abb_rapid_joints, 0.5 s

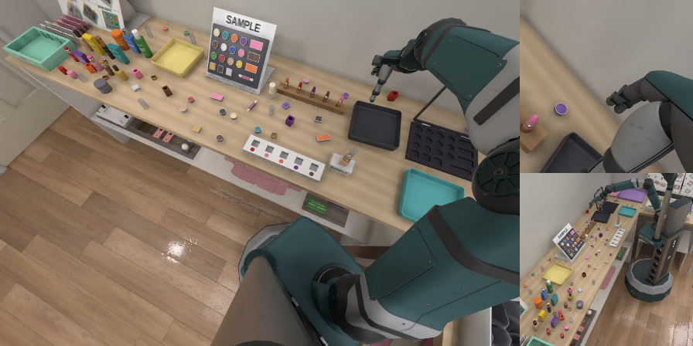R joints -34 23 89 31 0, 567 363 156, 0 0 -100, 83 56 0, 96, tips 15 -12 123, 21 106 124, 4 106 125. Torso joints 480. Base. Head 52 69. Camera -25 217 606, 23 28 -93, 78 -62 0
MoveAbsJ [-34.2,23.0,88.8,31.2,-0.1], vmax, fine, tool0;
g_MoveTo 96.0;
Set_thumb [15.0,-11.9,123.1];
Set_index [21.2,105.6,124.3];
Set_middle [4.0,106.2,125.3];
Set_torso [480.0];
Set_base [0.0,0.0,0.0];
Set_head [51.5,68.7];

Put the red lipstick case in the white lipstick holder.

MoveAbsJ [-34.3,22.9,88.8,31.3,0.0], vmax, fine, tool0;
Set_base [0.0,0.0,-6.7];
